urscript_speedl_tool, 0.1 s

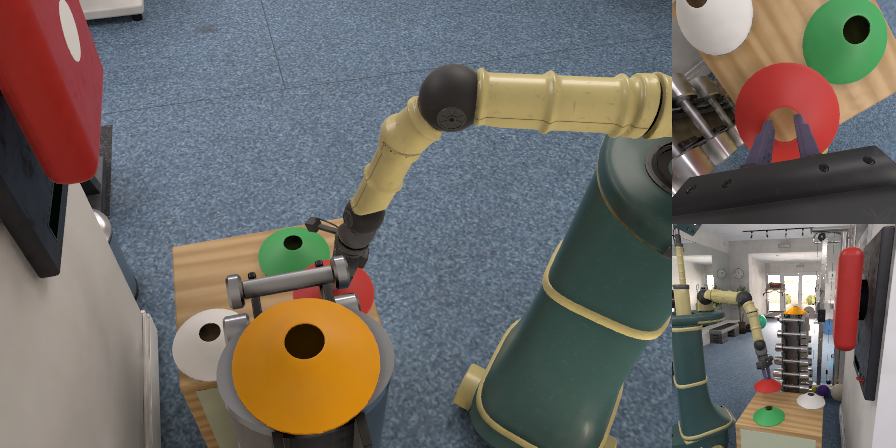R -7 1053 744, -26 97 3, 14 0 99, 28. Camera 1840, 0 76 65, 100 0 0

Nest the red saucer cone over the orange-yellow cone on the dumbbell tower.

speedl(in_tool([0.060, -0.001, -0.199, 0.03, 0.01, -0.11]), a=5)
rq_move(177)
